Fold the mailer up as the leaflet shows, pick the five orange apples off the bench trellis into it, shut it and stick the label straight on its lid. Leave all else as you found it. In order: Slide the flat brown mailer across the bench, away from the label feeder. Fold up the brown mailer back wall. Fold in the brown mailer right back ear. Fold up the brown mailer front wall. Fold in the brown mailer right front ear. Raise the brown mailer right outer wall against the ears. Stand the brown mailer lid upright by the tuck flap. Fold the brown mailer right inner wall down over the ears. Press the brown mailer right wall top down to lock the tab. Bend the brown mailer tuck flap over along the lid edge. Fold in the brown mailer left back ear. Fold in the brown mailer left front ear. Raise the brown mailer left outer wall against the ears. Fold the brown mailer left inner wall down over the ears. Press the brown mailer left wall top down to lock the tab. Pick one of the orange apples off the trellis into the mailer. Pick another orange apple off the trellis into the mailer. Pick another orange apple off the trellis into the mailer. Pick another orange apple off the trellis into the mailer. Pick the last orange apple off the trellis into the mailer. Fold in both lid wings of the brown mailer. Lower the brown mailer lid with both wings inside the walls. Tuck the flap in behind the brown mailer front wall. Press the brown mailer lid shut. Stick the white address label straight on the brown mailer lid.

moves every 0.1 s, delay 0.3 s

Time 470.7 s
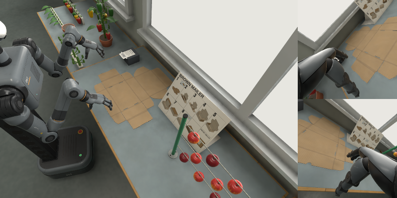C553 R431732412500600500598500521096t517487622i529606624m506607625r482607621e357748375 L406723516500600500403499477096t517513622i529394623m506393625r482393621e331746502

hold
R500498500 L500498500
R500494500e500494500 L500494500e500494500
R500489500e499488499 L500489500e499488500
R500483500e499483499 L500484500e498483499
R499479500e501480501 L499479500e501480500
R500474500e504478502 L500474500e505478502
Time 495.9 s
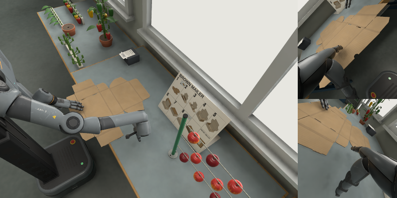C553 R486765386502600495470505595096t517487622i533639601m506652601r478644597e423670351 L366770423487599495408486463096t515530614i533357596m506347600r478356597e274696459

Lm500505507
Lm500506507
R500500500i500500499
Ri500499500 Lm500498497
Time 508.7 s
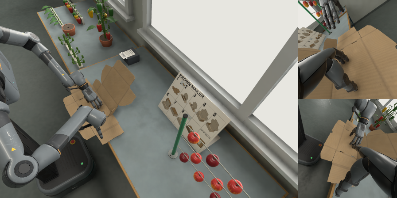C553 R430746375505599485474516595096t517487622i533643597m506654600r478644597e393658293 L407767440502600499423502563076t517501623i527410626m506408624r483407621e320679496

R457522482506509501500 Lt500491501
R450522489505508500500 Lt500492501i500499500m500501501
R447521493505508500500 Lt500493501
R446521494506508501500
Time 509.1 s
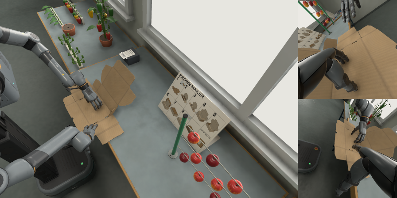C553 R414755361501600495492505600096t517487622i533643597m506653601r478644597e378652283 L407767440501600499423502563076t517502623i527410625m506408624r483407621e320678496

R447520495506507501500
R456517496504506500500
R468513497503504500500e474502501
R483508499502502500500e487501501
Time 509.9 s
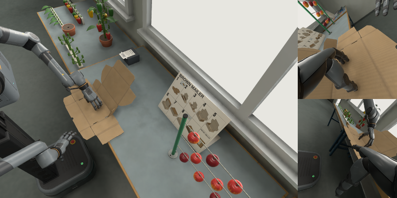C553 R381767357501600507508492599096t517487622i533643597m506653601r478644597e353653281 L407767440502600499423502564076t517502623i527410625m506408624r483407621e320679496

hold
hold
R503501501
hold
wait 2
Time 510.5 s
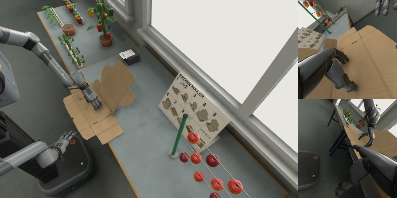C553 R381767357501600507507493599096t517487622i533643597m506653601r478644597e353653281 L407767440502600499423502564076t517502624i527410625m506408624r483407621e320679496

R496506508 L497512502
R489513516500501501500 L497511502
R484518523500502500500
R481521528
R479523530501501500500
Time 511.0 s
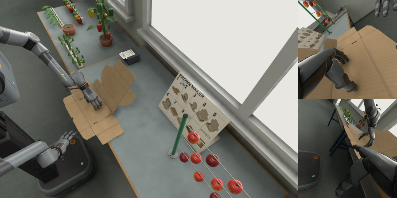C553 R379769360501600507508493599096t517487622i533643597m506653601r478644597e349658283 L407767440502600499423502564076t517502624i527410625m506408624r483407621e320679496

R479524530 Lt500491501i500501500m500501500
R483522529501501500500 Lt500490501
R489518527
R505510524500501500500
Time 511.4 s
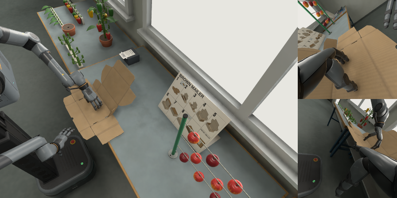C553 R370779371501600508510492599096t517487622i533643597m506653601r478644597e337670294 L407767440502600499423502564076t517501624i528410625m506408624r483407621e320679496

R519501520e498515517
R522495517
R516491514
R505482511r500501500 Lt500491501i500501500
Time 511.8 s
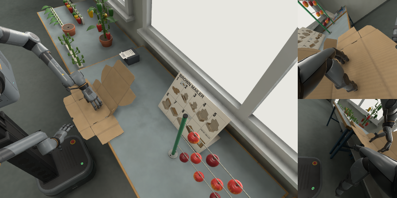C553 R369785382501600509511491599096t517487622i533643597m506653601r478644597e333678303 L407767440501600499423502563076t517501624i528410625m506408624r483407621e320679496

R495472509r500501500
R496468509r500502498 Lt501492500
R504468511r499506493 Lt501493500i500499500
R514470514r499508489e492500505
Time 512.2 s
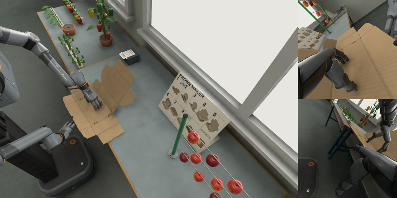C553 R372779387501600509511491599096t517487622i533643597m506653601r478642600e329678304 L407767440501600499423502563076t516501624i528410625m506408624r483407621e320678496

R521474517 Lt500494501m500500501
R526481519r499505493 Lt500495501
R530488521r499505494 Lt500496501
R532496521
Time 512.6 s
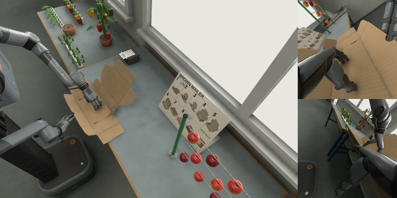C553 R374767391500600508511492599096t517487622i533643597m506653601r478643599e326677306 L407767441502600499423502563076t516501623i528409625m506408624r483407621e320679496

R532502520
R527507516r499505494e517517514 Li500499500
R521509512r499505493 Lt500496501
R512506506r499504493
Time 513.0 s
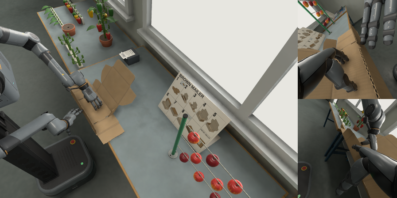C553 R386764399501600508510492599096t517487622i533643597m506653601r478644598e334686311 L407767440502600499423502563076t516501623i528409625m506408624r483407621e320679496

R503501501r499504493
R489495493r499504493 Lt501493500i500502500
R475490486 Lt501489500i500504500m500501500
R468494481r499504493 Lt501488501
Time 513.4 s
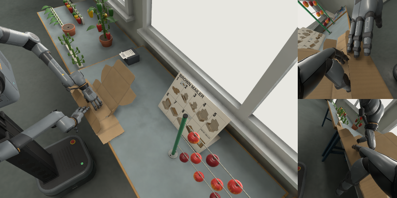C553 R392766403501600509510491599096t517487622i533643597m506653601r478648593e337689314 L407767440502600499423502563077t516502624i528408625m506409624r483407621e320679496

R467502478r499504493 Lt501490501
R471511477e482479488 Lt501492501i500501500
R479516475497500501500r500501498e489484490 Lt501494501i500500501m500501501
R497514470494500502500r500497505e501490489 Lt501495501i500499500m500500501
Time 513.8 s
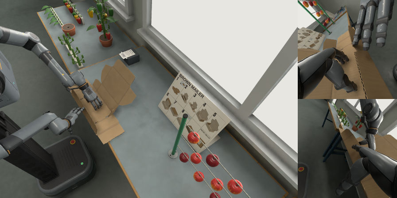C553 R381763397502600510511490599096t517487622i533643597m506653601r477651587e328679307 L407767440502600499423502563076t516501623i528410625m506408624r483407621e320679496

R514510464491500503500r501492513
R523508460488501503500r501491516 Lt501497500
R526509458487502503500
R527511458486503505500r501491516 Li500499500
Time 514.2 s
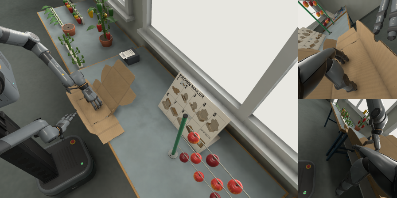C553 R375767385502600507510493599096t517487622i533643597m506653601r477655580e328673301 L407767441502600499423502564075t516500623i528410625m506407624r483407621e320678496

R527511459485503506500r501491516e511504497
R525511464486504506500r501492516e508506501
R522511471487506506500e507508503 Lt501498501
R515507486490505506500r501490515 Lt501499501i500499500m500499500
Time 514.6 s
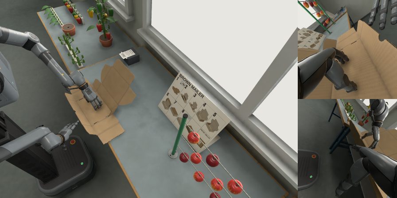C553 R384768369504600496507504600096t517487622i533643597m506653601r476658574e334669294 L407767441503600499423503563076t516500623i528409625m506407624r483407621e320679496

Rr501494508
R500500500r500497505 Lt501496501
Rr500501499 Lt502495501m500496501
R502500500 Lm500496501
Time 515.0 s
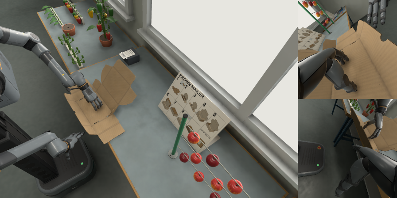C553 R391771359499599485510516598096t517487622i533643597m506653601r478647594e337671294 L407767440502600499423502564077t516503623i528409625m506411624r483407621e320679496

R511498501497500501500r500499500 L497510502t502496501m500496501
R521496503495499501500r500499500 L497509502
R530491506495497500500r500499501 Lt502495501m500496501
R536487508496496500500 Lm500496501
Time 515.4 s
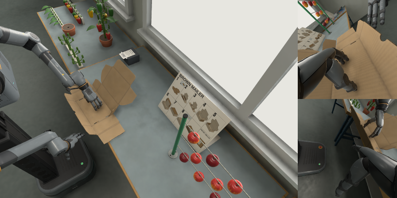C553 R390770359498598483511518598096t517487622i533643597m506653601r478646595e337672295 L407767440501600499423501564076t516501623i528408625m506409624r483407621e320678496

R538484510498494501500 Lm500495501
R537482513499492501500e536508502 Lt503496500
R537483517500490500500r500499500e537509505
R536485520500488500500r500500499e540509507
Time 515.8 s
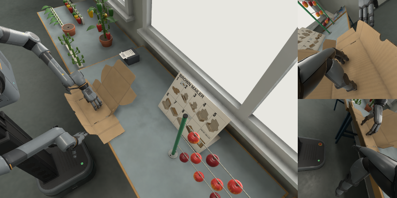C553 R404766361499597476506524597096t517487622i533643597m506653601r478645597e350676295 L407767440501600499423501564076t516500624i528408625m506408624r483407621e320678497

R532487525500487500500r500502497
R527490532501485500500m500501498r500502498 Lt503495501
R518494537501483500500m500503496r500501500
R510498539500482500500m500504494 Lm500495501
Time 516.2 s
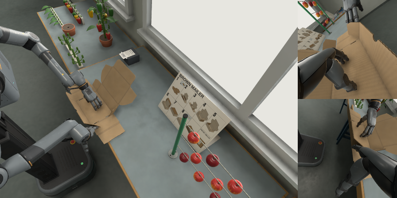C553 R419759369503597475489525596096t517487622i533643597m506652603r478643597e368680299 L407767441502600499423502564076t516500623i528408625m506408625r483407621e320678497

R502502535500484500500i500502497m500502498r500499501
R497505526500487500500i501504494m500499501
R496504514500492501500i501504493
R500500505i501504494m500498502 Lt503494501
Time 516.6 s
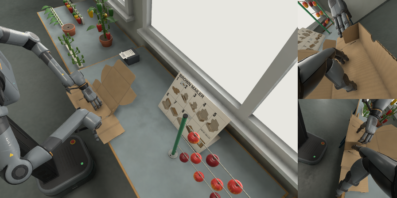C553 R426757384509597477465525590096t517487622i533642598m506654599r478645597e383684308 L407767441502600499423502564076t516500623i528408625m506408625r483407621e320678497

R505492501501500500500i500502498 Lm500495501
R510483501i500499503 Lm500495501
R515474497i499496506 Lm500494500
R519468493i499494507 Lt504494501
